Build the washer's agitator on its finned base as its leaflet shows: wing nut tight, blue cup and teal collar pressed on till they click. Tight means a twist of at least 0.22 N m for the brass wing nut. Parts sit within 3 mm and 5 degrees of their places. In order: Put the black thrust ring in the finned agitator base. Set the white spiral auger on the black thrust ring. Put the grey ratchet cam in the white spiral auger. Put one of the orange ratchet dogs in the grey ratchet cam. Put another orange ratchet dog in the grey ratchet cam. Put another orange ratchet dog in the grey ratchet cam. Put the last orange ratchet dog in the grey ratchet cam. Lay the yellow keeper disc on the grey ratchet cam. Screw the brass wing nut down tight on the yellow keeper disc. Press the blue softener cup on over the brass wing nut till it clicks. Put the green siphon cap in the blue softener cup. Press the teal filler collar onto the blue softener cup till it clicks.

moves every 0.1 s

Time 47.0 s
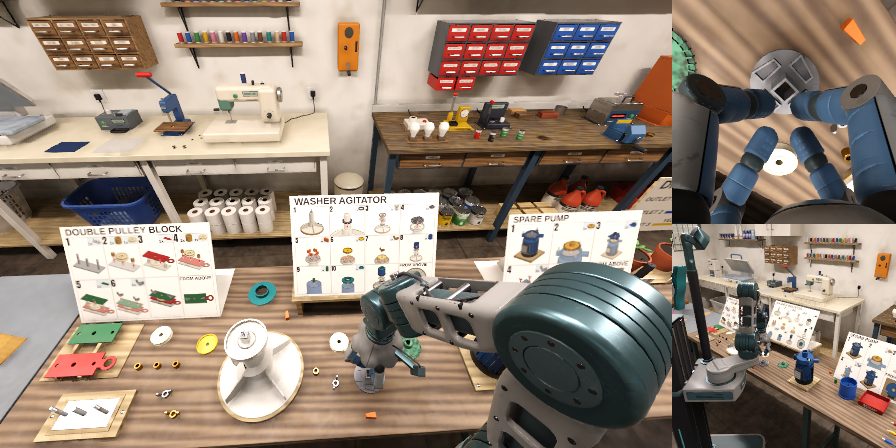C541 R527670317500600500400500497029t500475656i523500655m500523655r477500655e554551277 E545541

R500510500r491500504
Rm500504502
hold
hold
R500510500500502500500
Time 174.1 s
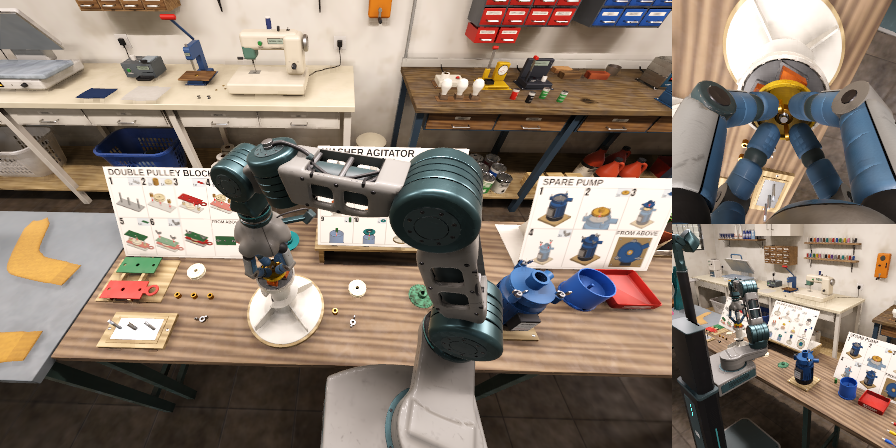C548 R468628335500600500442500419019t500481657i519500657m500519657r482500657e534552309 E503549

R500500500500556500500
R500500500500556500500t500500501
R500500500500556500500
R500500500500556500500
R500500501500555500500
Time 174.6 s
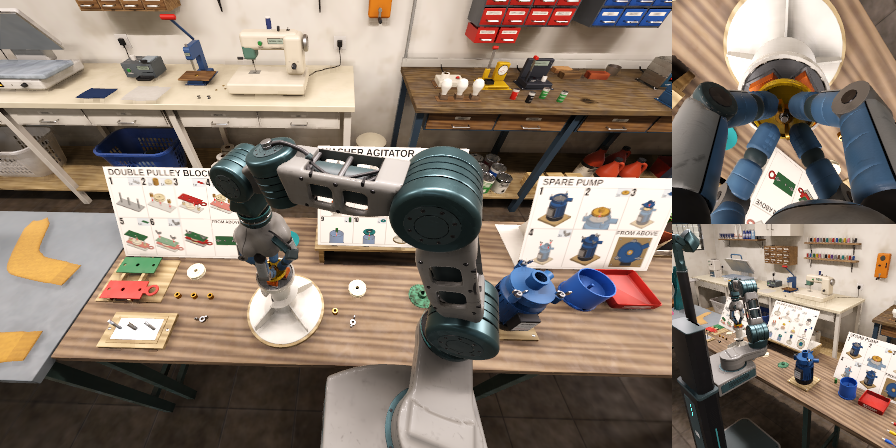C548 R468628334500600500400500508019t500481658i519500657m500519658r482500657e534552308 E503549

R500500501500555500500m500498500
R500500501500556501500
R500500501500556501500
R500500500499556500500t500501499
R500500500499556500500
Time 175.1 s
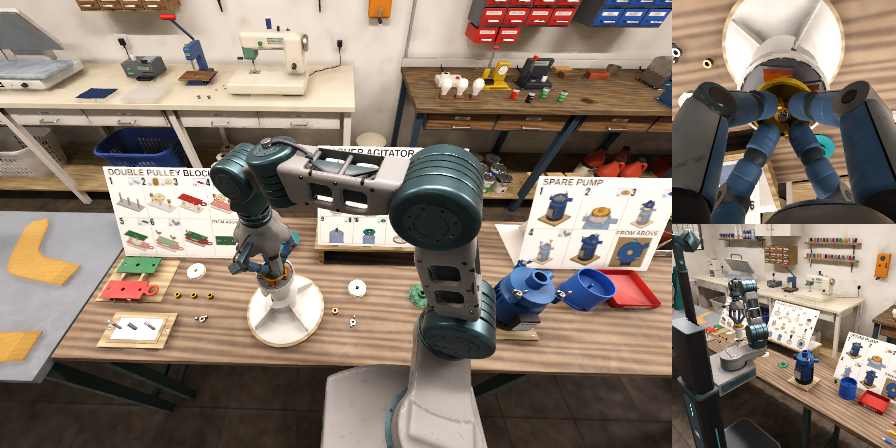C548 R468628335500600500455500589018t500481658i519500657m500518658r482500657e534551309 E503549

R500500501500556500500
R501500500500555500500
R500500500500555500500
R500500500500556500500m500500499
R500500500500556500500t500502499
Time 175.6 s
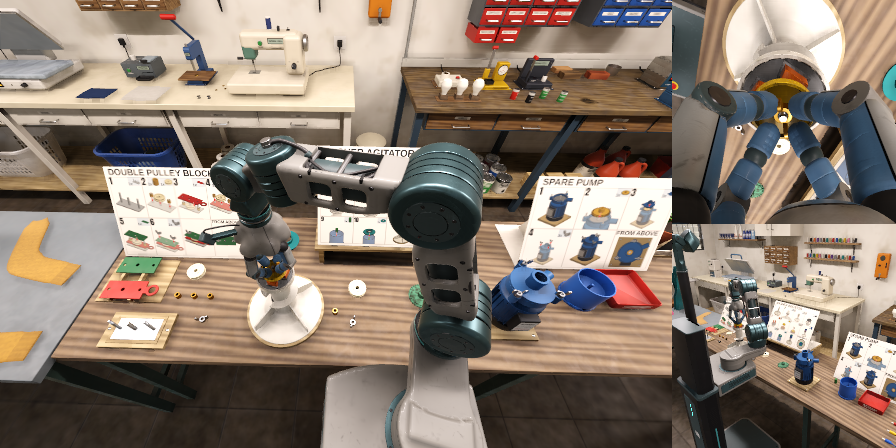C548 R468628335500600500552500585018t500481658i519500657m500518658r482500657e534551309 E503549

R501499500500556500500
R501499500500556500500
R500500500500556500500
R500500500500552500500
R500500501500533500500
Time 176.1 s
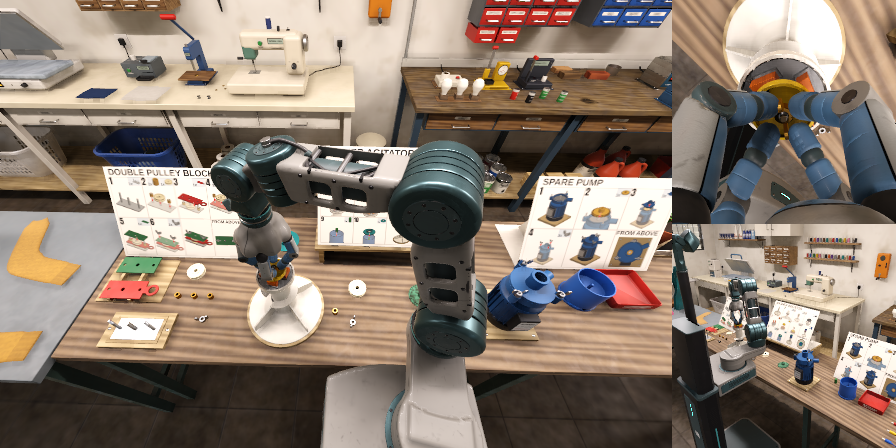C548 R468628335500600500600500502018t500481657i519500657m500518657r482500657e534550308 E503549

hold
R500499500500502500500
hold
Rm500500501
R500498500500499500500
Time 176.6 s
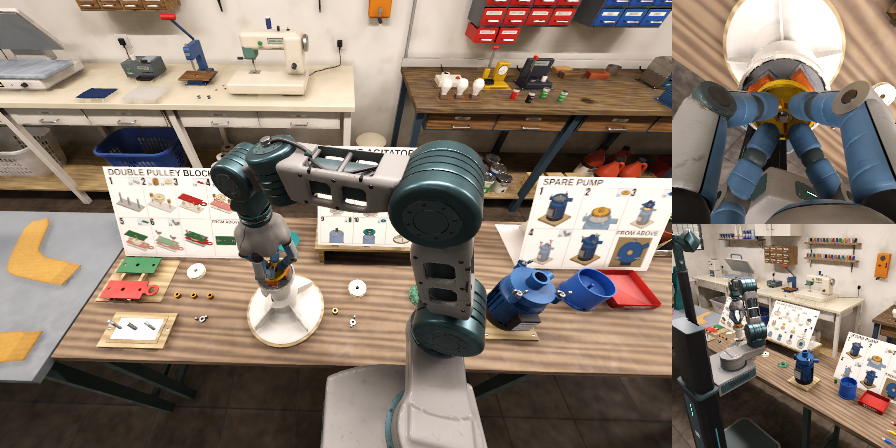C548 R468628335500600500600500491018t500482657i519500657m500519657r482500657e534550308 E503549

R500491500500494500500
R500484500500486500500
R500487500500471500500
R500495500500456500500t500499500
R500500501500448500500
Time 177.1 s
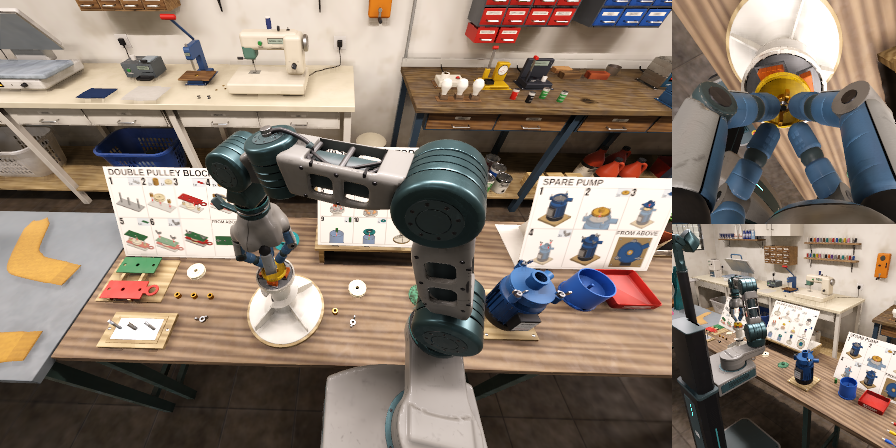C548 R468623335500600500592500540017t500482657i519500657m500518658r482500657e534550308 E503549

R501500500500447500500
R501500500500447500500
R500500500500447500500
R500500500500446500500
R500500500500446500500
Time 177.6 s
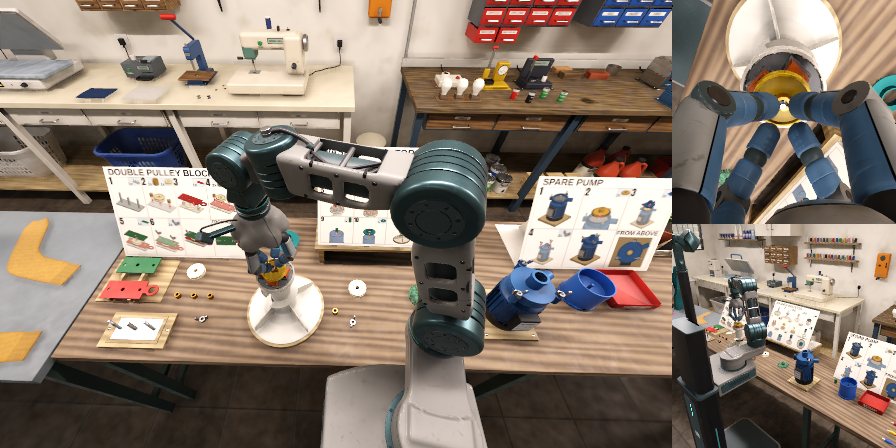C548 R468623335500600500518500598018t500482657i519500657m500518658r482500657e534550308 E503549

R500500500500447500500
R500500500500447500500
R500500500500447500500
R500500500500447500500
R500500500500447500500
